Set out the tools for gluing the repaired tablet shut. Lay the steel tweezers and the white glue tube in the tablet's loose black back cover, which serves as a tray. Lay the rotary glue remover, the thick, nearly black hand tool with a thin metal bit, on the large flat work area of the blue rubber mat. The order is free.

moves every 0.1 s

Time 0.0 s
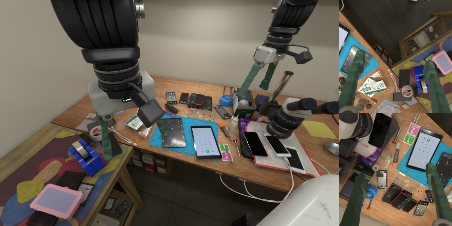C542 R584573365500600500411500454124e629481308 L482569302500600500411500454124e421485265

L500500500500500500496
L499503504499496500500e501500500
L497508511498491499488e503499500
L496512518496485497500e504500501
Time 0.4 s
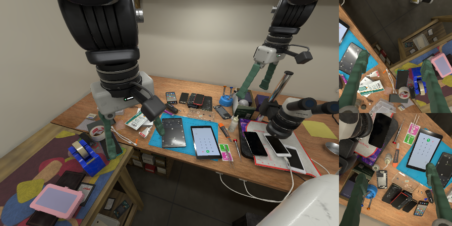C542 R584573365500600500411500454124e628481308 L482570304501600498414500448113e421484265

L496516524495479496491e505502503
L495519528496476496500e505506505
L495519531496475495491e501511508
L495520532496474494500e496520512
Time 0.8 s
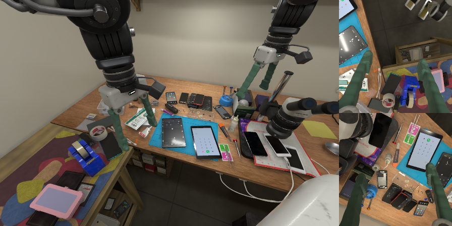C542 R584573365500600500411500454124e628481308 L480578316509599492438499422096e424487268

L495520532497474494491
L495521531498475494500
L494521531499475493491
L494521531499474493500
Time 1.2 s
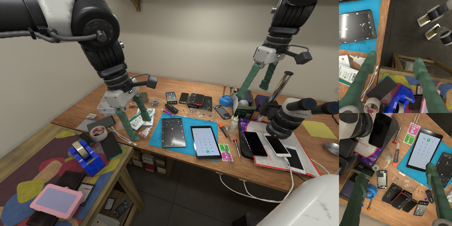C542 R584573365500600500411500454124e628481308 L477589332523597494477499403079e421500274

L494521531500474493491
L495521532501474493500
L495520532501474493490
L495520533502474493500
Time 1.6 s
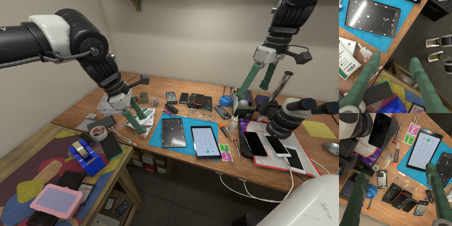C542 R584573365500600500411500454124e629481308 L475598346534594505517499402062e415513277

L495519533503474493492
L495519533504475494500
L495520533504475494497
L495524531505476494500
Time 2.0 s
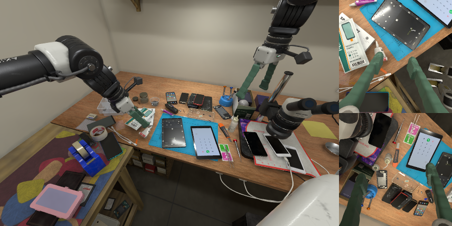C542 R584573365500600500411500454124e629481308 L472607361537590522553499415052e410525278

L495529528505478494500
L497531525506481495500
L497532522506483496500
L498529518505485496500
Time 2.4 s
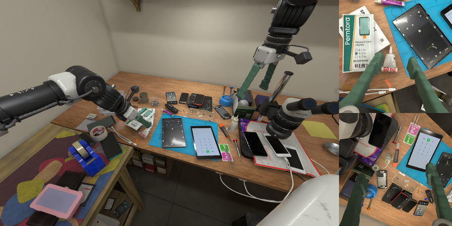C542 R584573365500600500411500454124e629481308 L471619370535586537573499432052e408539278

L497524515505488497500
L498515509504493498500
L500505503502497499500
hold
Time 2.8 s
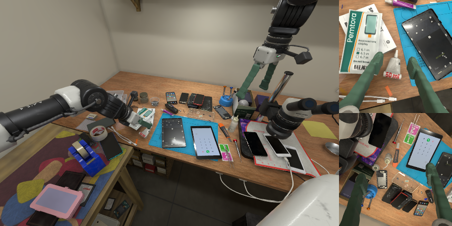C542 R584573365500600500411500454124e629481308 L470626374533583545581499441052e407546277

hold
L500501500500500501497
L500508500500501500500
L501515500500502500500
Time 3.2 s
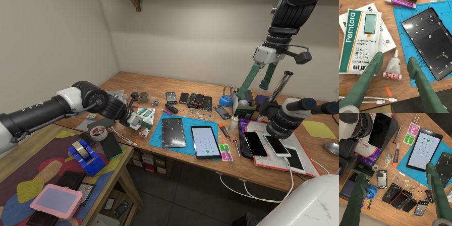C542 R584573365500600500411500454124e628481308 L470628374533583545580500441052e407547277

L501521499500502500500
L501523498500502500507
L500521499
L500518499500501500500
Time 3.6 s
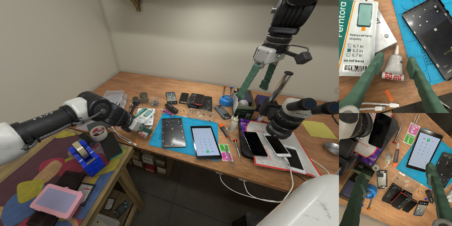C542 R584573365500600500411500454124e629481308 L470637374534583544579500438049e408552277

L501514499
L501509499
hold
hold
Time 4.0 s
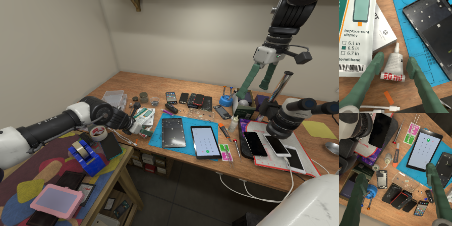C542 R584573365500600500411500454124e629481308 L470641373535583543578500438049e409555277

hold
L500500500500500500477
hold
hold
hold
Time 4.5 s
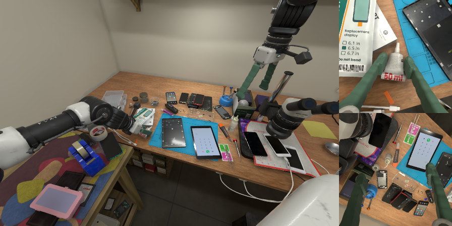C542 R584573365500600500411500454124e628481308 L470641373535583543578500438035e409555277

hold
hold
hold
hold
L500491500
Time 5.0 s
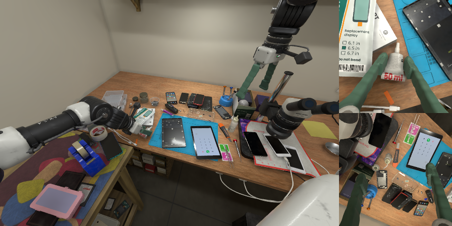C542 R584573365500600500411500454124e628481308 L470641373535583543578500438034e409555277

L500482500
L504478498
L511477496
L521481493
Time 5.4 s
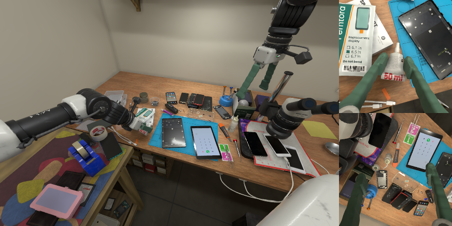C542 R584573365500600500411500454124e629481308 L473633373535583544579500438034e408550277

L530487491
L538495488
L543499486
L544501486
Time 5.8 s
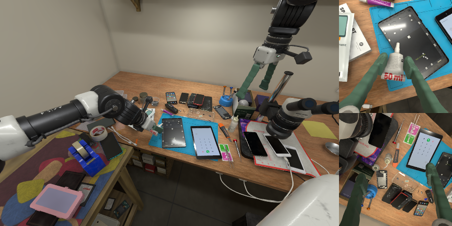C542 R584573365500600500411500454124e628481308 L489629367535583543579500438034e413549279

L542500486
L535500488
L526499491
L514499495e507505501
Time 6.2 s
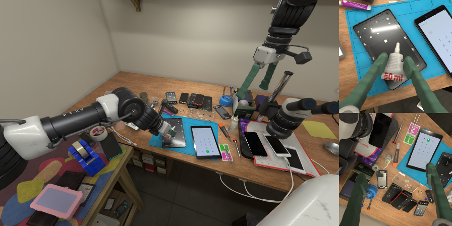C542 R584573365500600500411500454124e628481308 L504629362534583544579500438034e422550282

hold
hold
hold
L501506500
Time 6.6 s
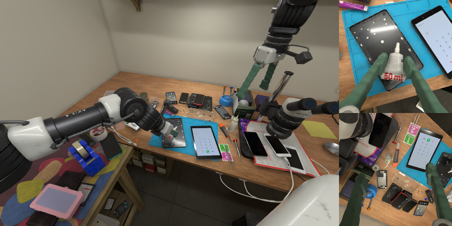C542 R584573365500600500411500454124e629481308 L505629362535583543578500438034e422551282

L501513500
L500517501
L499517501501500500500e501516498
L500516500e501518497
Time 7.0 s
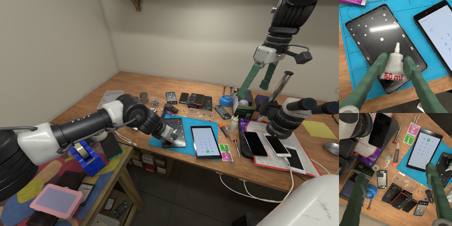C542 R584573365500600500411500454124e628481308 L505635362535583543578500438034e423556281

L500512500e501515497
L500508500
L500506500500500500515
L500504500
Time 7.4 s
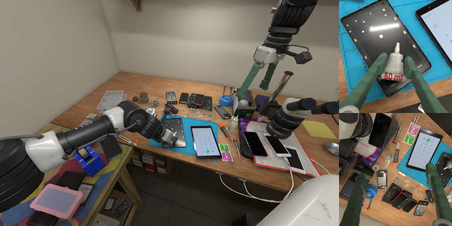C542 R584573365500600500411500454124e628481308 L505640362535583544578500438034e424560280

L500501500
hold
hold
hold
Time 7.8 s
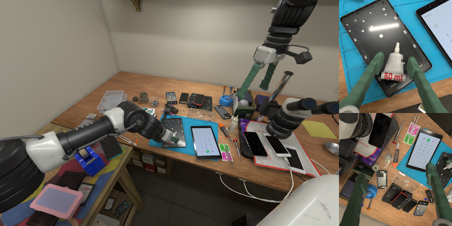C542 R584573365500600500411500454124e628481308 L505640362535583544578500438049e424560280

R498502498500494500495e496494498 L498492498
R496504496499487500486e492489496 L496483496
R493505494499480500500e492491498 L491476495
R491507492499476500479 L487474493499501501540
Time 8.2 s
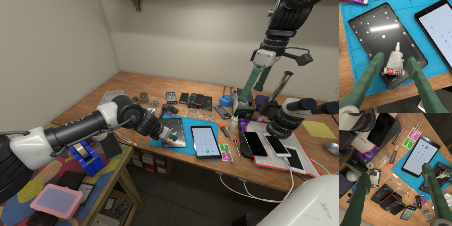C542 R582575363500600499424499435105e626478308 L503632360535583544578500438049e420557280

R491508492498474499500 L479475489498502501500
R491509492498473499490 L471479484497503501500
R490508492499472500500 L464481481497504502500
R490507491499472499488 L460484479497504503500
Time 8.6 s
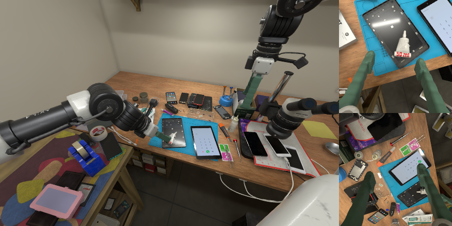C542 R578579359503600497458498409088e623476309 L489623353534585540575501434089e408550277

R491508491499473499500 L459484479497504502500
R490509492499473499489 L459485480496505502500
R489509492499473499500e494501506 L459486481496505503500
R490509492499473498489e497506509 L459486480497505503500
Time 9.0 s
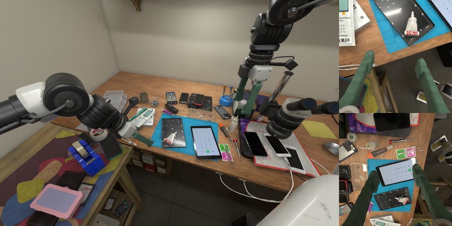C542 R573582355506600497499497400069e619475311 L471616344533588534571501429089e393544270

R491509492499473498500 L458485480497505503500
R491509492499472499488 L457485480496504503500
R491508493500472499500e496502506 L458484480496504503500
R491508493500473498488e499507509 L460484480497505503500
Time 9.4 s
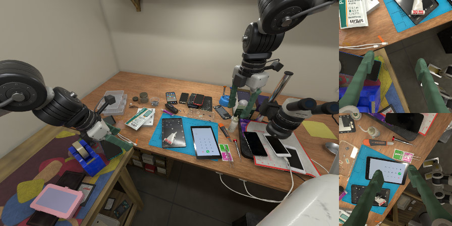C542 R569586352510600500541496409050e617476314 L452609335531591529566501425089e380538261

R492510493500473498500 L461484480497505503500e478478478
R493513492500473499491 L463487479497504502500e480474479
R495518492500474499500 L468488483497503502500e484480480
R500525491500475499494 L476492487498502502500e489489486
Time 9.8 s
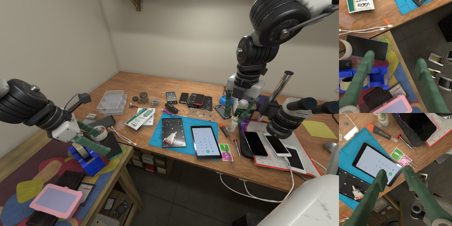C542 R567593349512599504574494433034e615477317 L437602327530592524562500421089e371528252

R504533492500476499500 L488496494
R507538493501476499495 L497498499499501500500
R509542492501477499500
R508542492501477500495
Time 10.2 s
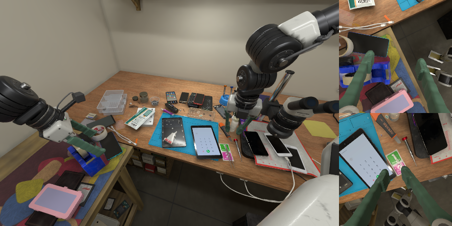C542 R569607345511599508591493460025e616484322 L435601326530593523561500421089e369527249

R507541492501477500500
R506538493501479500497
R505531495501483500500
R503523496501487500500
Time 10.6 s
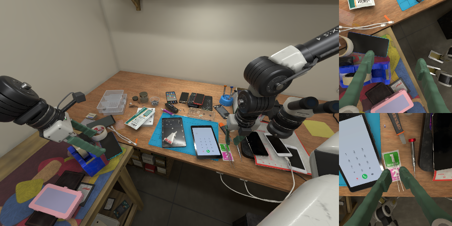C542 R572625342508599513599493493017e617495328 L435601326530593523561500421089e370526249

R502512497501493500500
hold
R500500500
R500500500500500500500
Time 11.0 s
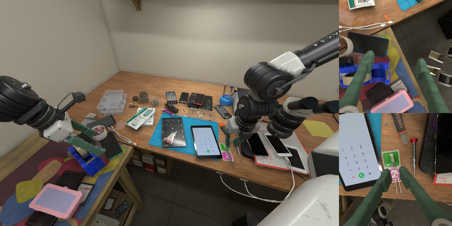C542 R572627342507599514600493497017e618497329 L435601326530593523561500421089e370527250

R500502500
R500509499
R501516499
R502522499
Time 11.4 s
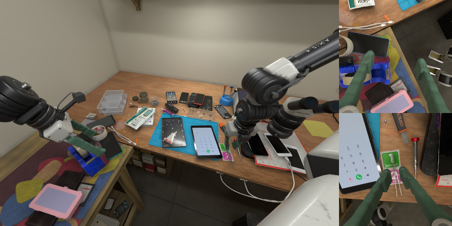C542 R573631341508599514600493497017e617500331 L435601326530593523561500421089e370527250

R502524498
R501521499
R500516499
R499512499
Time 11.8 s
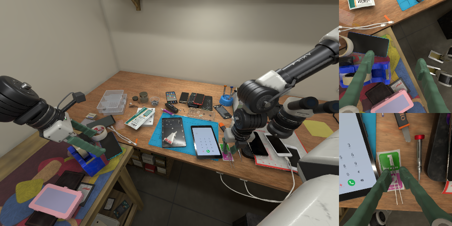C542 R573641341508599514600493497017e614506336 L435601326530593523561500421089e370527250

R500509500
hold
R500504500500500500491
hold
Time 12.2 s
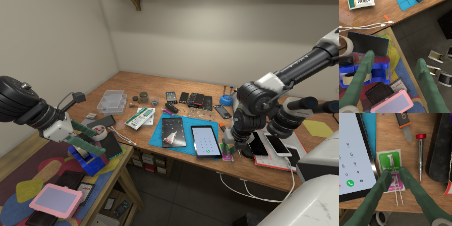C542 R573642341507599514600493497016e614507336 L435601326530593523561500421089e370527250

hold
hold
hold
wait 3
R502501500
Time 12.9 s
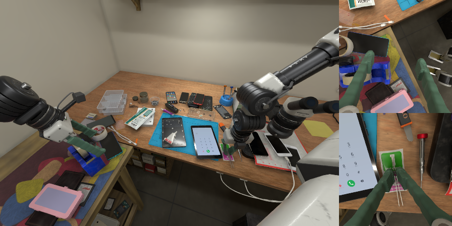C542 R572642341507599514600493497006e614508337 L435601326530593523561500421089e370527250

R502498501
R501492500
R500486499
R500481499
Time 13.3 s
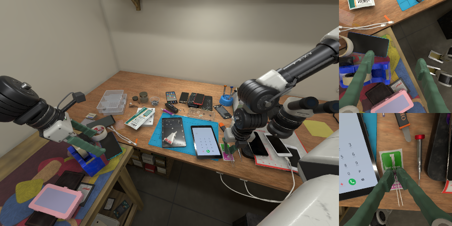C542 R573640341507599514600493497006e615505335 L435601326530593523561500421089e369527249

R500477499
R500478500
R500482500
R500488500
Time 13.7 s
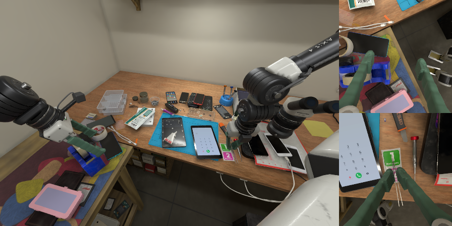C542 R573629341507599514600493497006e618499330 L435601326530593523561500421089e369527250

R500495500
hold
hold
hold
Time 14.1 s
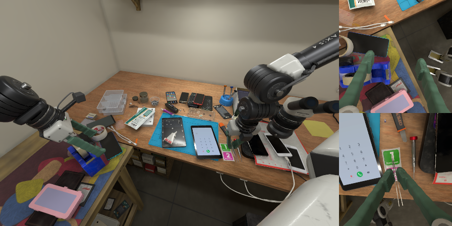C542 R573628340508599514600493497006e618498330 L435601326530593523561500421089e370527250

R491500507
R481500514500499501500
R472501522500498501500
R465501527500498501500
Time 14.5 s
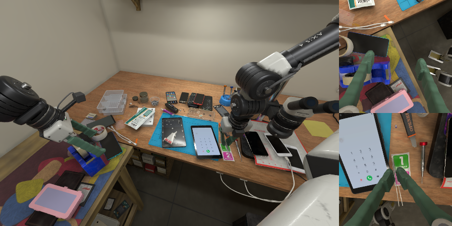C542 R565628346507599514600494499006e610497334 L435601326530593523561500421089e370527250

R462501529500498502500e474509515
R461501529500498502500e483519515
R463502529500498502500e482520515
R463502529501497502500e482521514
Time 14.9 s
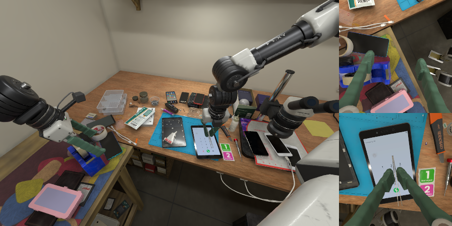C542 R548629359504599513600495502006e599502340 L435601326530593523561500421089e369526250

R462501529501497502500e482523514
R462501528500498502500e477519512
R461501529500498502500e474517511
R462501529501497501500e474520510
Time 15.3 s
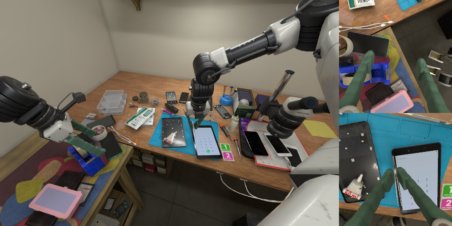C542 R531630372502599513600498505006e589511346 L435602326530593523561500421089e370527250

R462501529501498502500e474521509
R465502527501498502500e476522508
R470501524e478518506
R479502517501499501500e485522504
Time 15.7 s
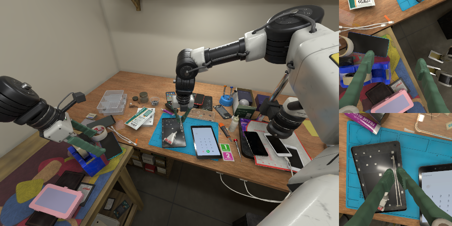C542 R517630383499599513600500508006e577521350 L435601326530593523561500421089e370527250

R489501509e495516503 Le500501501
R497500503e500506501
L501499500
R500500499
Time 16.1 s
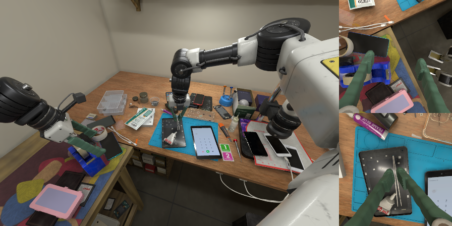C542 R513631387499599514600500509006e575525351 L435602326530593523561500421089e369527250

hold
hold
L500500500
R500502500500499500500
